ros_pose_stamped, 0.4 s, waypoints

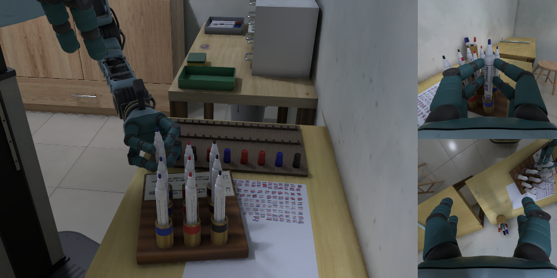R 536 -221 1137, 0 0 -100, 0 100 0, 112, tips 19 -66 131, 19 66 131, -19 66 131, -19 -66 131. L 458 29 887, 83 -56 -1, -56 -82 -5, 11, tips 19 16 130, 19 -11 131, -19 -11 131, -19 16 131. Base. Camera 822 -383 1241, -47 72 -51, 84 55 0
right_pose: {position: {x: 0.5357, y: -0.2210, z: 1.1375}, orientation: {x: 0.000, y: -1.000, z: 0.000, w: 0.001}}
right_gripper: {position: 0.1117}
right_thumb: {thumb_x: 0.0186, thumb_y: -0.0659, thumb_z: 0.1312}
right_index: {index_x: 0.0186, index_y: 0.0657, index_z: 0.1312}
right_middle: {middle_x: -0.0186, middle_y: 0.0657, middle_z: 0.1312}
right_ring: {ring_x: -0.0186, ring_y: -0.0657, ring_z: 0.1312}
left_pose: {position: {x: 0.4577, y: 0.0295, z: 0.8866}, orientation: {x: 0.673, y: -0.226, z: 0.678, w: 0.191}}
left_gripper: {position: 0.0111}
left_thumb: {thumb_x: 0.0186, thumb_y: 0.0161, thumb_z: 0.1305}
left_index: {index_x: 0.0186, index_y: -0.0112, index_z: 0.1308}
left_middle: {middle_x: -0.0186, middle_y: -0.0111, middle_z: 0.1311}
left_ring: {ring_x: -0.0186, ring_y: 0.0161, ring_z: 0.1309}
base: {forward: 0.0000, left: 0.0000, turn_left: 0.000}

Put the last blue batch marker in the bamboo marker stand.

right_pose: {position: {x: 0.5360, y: -0.2210, z: 1.1373}, orientation: {x: 0.000, y: -1.000, z: 0.000, w: 0.000}}
left_pose: {position: {x: 0.4583, y: 0.0323, z: 0.8746}, orientation: {x: 0.679, y: -0.209, z: 0.674, w: 0.202}}
left_gripper: {position: 0.0000}
left_thumb: {thumb_x: 0.0186, thumb_y: 0.0074, thumb_z: 0.1273}
left_index: {index_x: 0.0186, index_y: 0.0035, index_z: 0.1242}
left_middle: {middle_x: -0.0186, middle_y: 0.0046, middle_z: 0.1240}
left_ring: {ring_x: -0.0186, ring_y: 0.0005, ring_z: 0.1247}
base: {forward: 0.0001, left: -0.0001, turn_left: -0.001}
